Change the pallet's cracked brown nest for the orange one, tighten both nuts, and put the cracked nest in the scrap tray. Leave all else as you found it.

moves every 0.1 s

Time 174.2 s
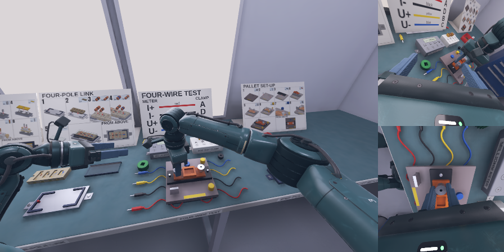C531 R488603336501600501474500596025e554552301 L440576338567541562574472438110e388599247

R501500501501522501500
hold
hold
R501500500500500500510
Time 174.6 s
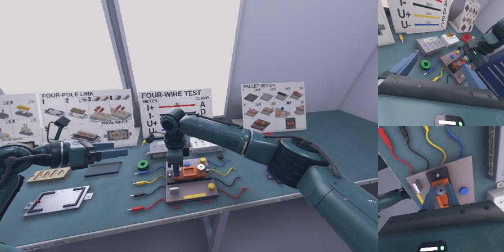C531 R488603336501600501493499600025e554552301 L440576338567541562574472438110e388599247

hold
hold
hold
R499500500501495500500
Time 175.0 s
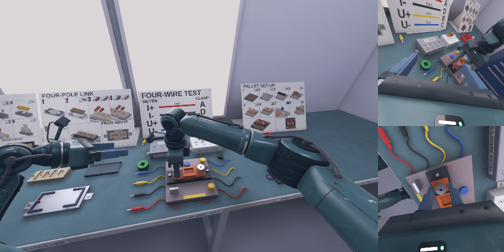C531 R488603336501600501493499600035e554553301 L440576338567541562574472438110e388599247

R499500500501475500500
R500500500500454499500e500496500
R500500500500445499500
R500500500500443500500e500494501
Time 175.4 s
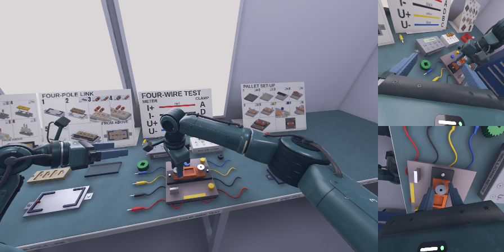C531 R488603336501600501440500580035e554552301 L440576338567541562574472438110e388599247

R500500500500442500500
R500500500500443499500
R499500500500443499500
R500500500500442500500e501497500
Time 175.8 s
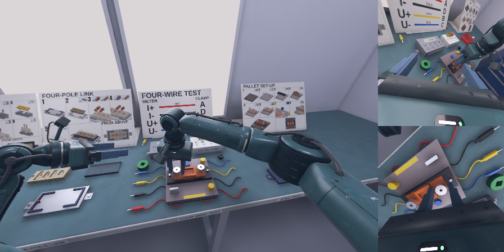C531 R488603336501600501400501505035e554550301 L440576338567541562574472438110e388599247

R500500500500442500500
R500500500501442500500
R500500500501442500500
R500500500500443499500e500494500
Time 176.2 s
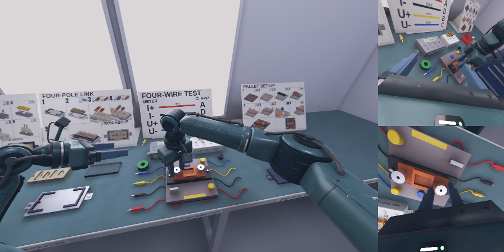C531 R488603336501600501433501426035e555550301 L440576338567541562574472438110e388599247

R500500500500443499500
R500500500501443499500
R500500500500443500500
R500500500500443500500
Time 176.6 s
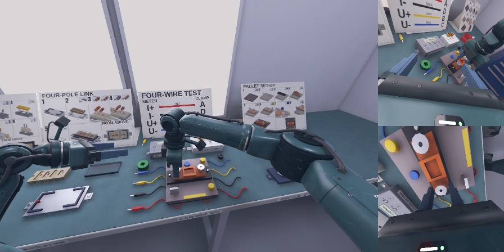C531 R488603336501600501512501401035e555548301 L440576338567541562574472438110e388599247

R500500500501442499500e501495500
R500500500501442499500
R500499500500443500500
R500500500500443500500
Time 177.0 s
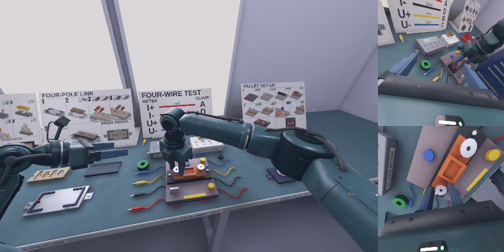C531 R488602336501600501584500446035e555547301 L440576338567541562574472438110e388599247

R500500500501443499500e500497500
R499500500501443499500
R500500500500442500500
R500500500500447500500
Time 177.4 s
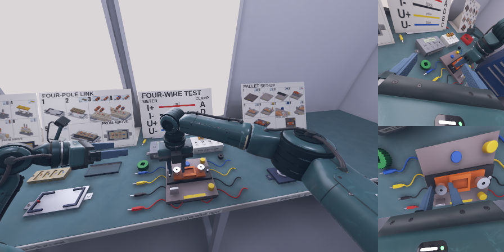C531 R488603336501600501595499530035e555547301 L440576338567541562574472438110e388599247

R500500500500467500500e500498500
R500500500500489500500
hold
hold
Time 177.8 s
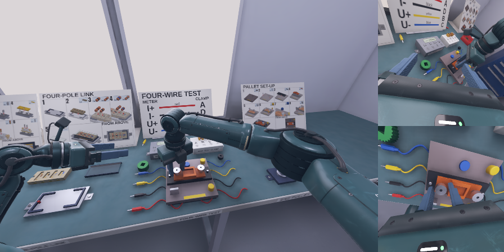C531 R488603336501600501582499557035e555547301 L440576338567541562574472438110e388599247

R500500500500500500465
hold
hold
hold
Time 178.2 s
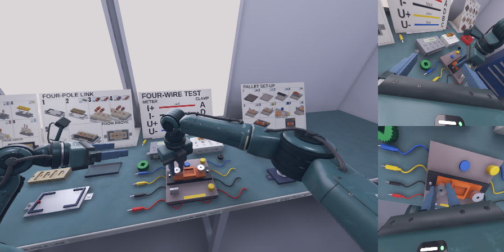C531 R488603336501600501582499557026e555547301 L440576338567541562574472438110e388599247

R500500500500504500500
R500500500500525500500
R500500500500547500500
R500500500500557500500e500498500
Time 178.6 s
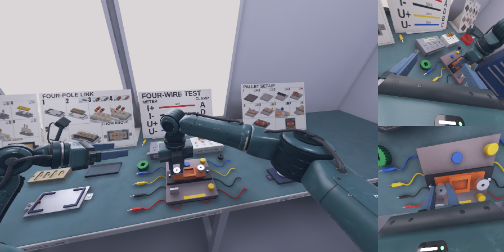C531 R488603336501600501599499512025e555548301 L440576338567541562574472438110e388599247

R500500500500558500500
R500500500499558501500
R500500500500559501500
R500500500500559501500e501500500
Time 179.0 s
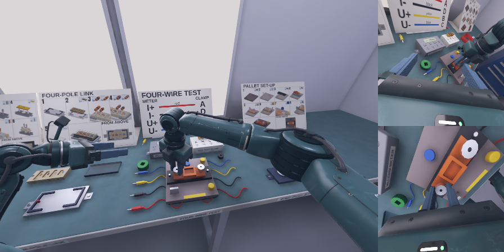C531 R488602336502600501572500431025e554548301 L440576338567541562574472438110e388599247

R500500500500559501500
R500500500500559501500
R500500500500559501500
R500500500500558501500e501501500
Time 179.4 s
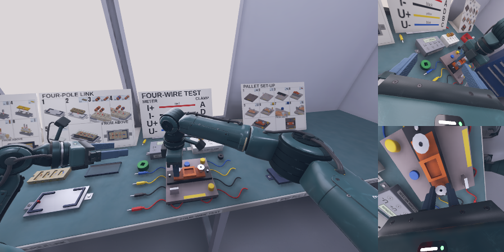C531 R488603336502600501491501400025e554549301 L440576338567541562574472438110e388599247

R500500500500558501500
R500500500500559501500
R500500500500559501500e501502500
R500500500500558501500
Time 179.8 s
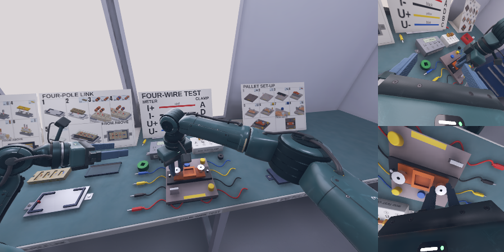C531 R488603336502600501417502444025e554550301 L440576338567541562574472438110e388599247

R500500500500558501500
R500500500500559501500e501502500
R500500500500558501500
R500500500500558501500
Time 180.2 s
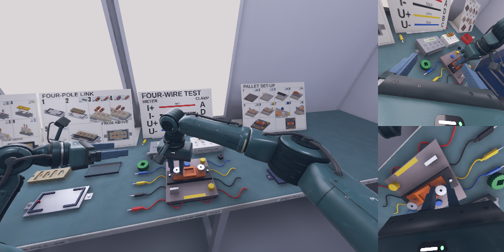C531 R488603336502600501404502529025e554550301 L440576338567541562574472438110e388599247

R500500501500558501500e501500500
R500500501500553502500
R500500501501547501500
R501500500501540501500
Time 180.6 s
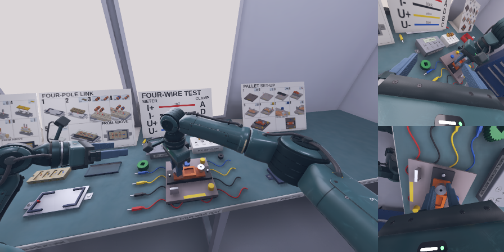C531 R488603336501600501450500587026e554551301 L440576338567541562574472438110e388599247

R500500500500533501500
R500500500500520500500
hold
hold
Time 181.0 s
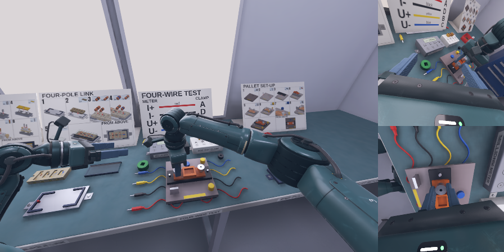C531 R488603336501600501471499596026e554552301 L440576338567541562574472438110e388599247

R500500500500501500518
hold
hold
hold
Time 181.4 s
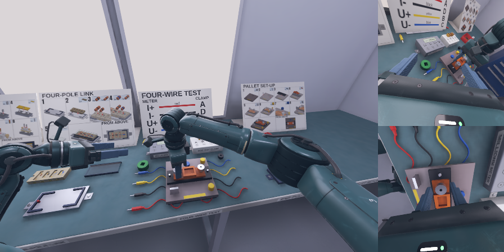C531 R488603336501600501472499596044e554552301 L440576338567541562574472438110e388599247

R500499500
R500493500
R500485500
R500475499502500502500
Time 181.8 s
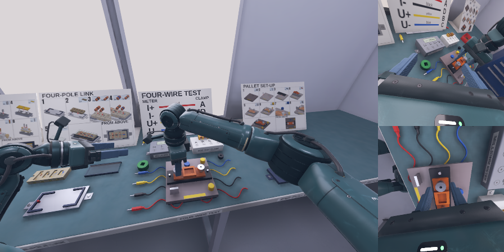C531 R488598336501600502472499596044e554550301 L440576338567541562574472438110e388599247

R501468498505500504500e513482501
R502463498511500506500e522481500
R503461496516500509500
R503458495519500513500
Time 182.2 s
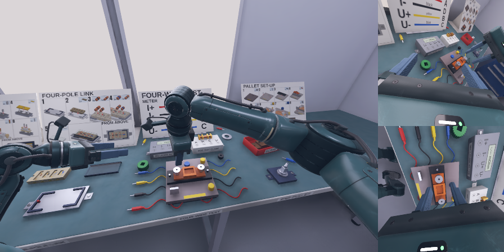C531 R489582335489597521473477594044e563543301 L440576338567541562574472438110e388599247

R504459495520500514500
R503466495518500511500
R502476496513500508500
R501487498506500504500
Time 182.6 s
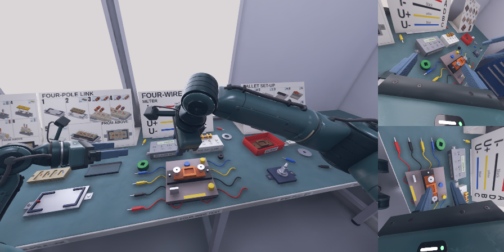C531 R490568333474587543479452585044e575540299 L440576338567541562574472438110e388599247

R501497500502500501500
hold
hold
hold
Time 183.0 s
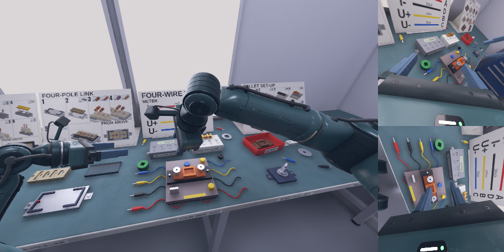C531 R490568333474586543479451585044e576540299 L440576338567541562574472438110e388599247

hold
hold
hold
hold
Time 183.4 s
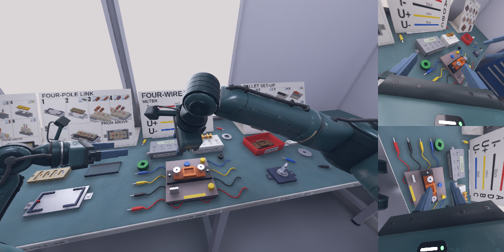C531 R490568333474586543479451585044e576540299 L440576338567541562574472438110e388599247

hold
hold
hold
hold
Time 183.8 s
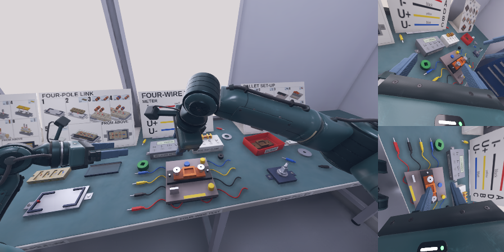C531 R490568333474586543479451585044e576540299 L440576338567541562574472438110e388599247

done
